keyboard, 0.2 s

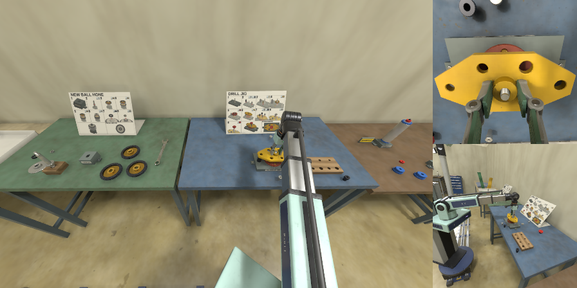R 339 615 546, 0 100 0, -100 0 -3, 33. Base. Camera 716, 0 71 70, 100 0 0

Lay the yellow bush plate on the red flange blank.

> f3 s1 x10
